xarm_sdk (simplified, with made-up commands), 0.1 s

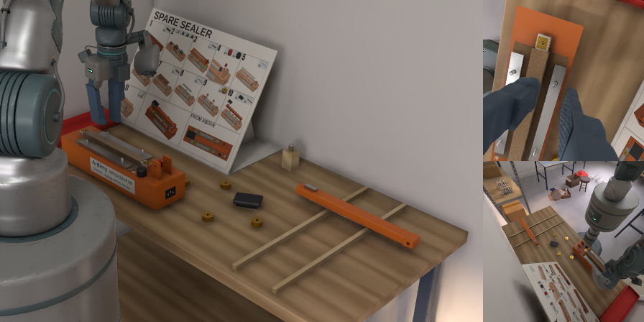R 441 401 115, -3 0 -100, 99 13 -3, 28. Base. Camera -418 -1043 895, 58 67 -47, 77 -64 4
arm.set_servo_cartesian([440.7, 400.6, 115.5, -178.5, -0.3, 97.3])
arm.set_gripper_position(262)
base.move(0.0, 0.0, 0.0)

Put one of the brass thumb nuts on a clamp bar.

arm.set_servo_cartesian([441.7, 398.6, 125.0, -180.0, -0.2, 97.3])
base.move(0.0, 0.1, 0.0)
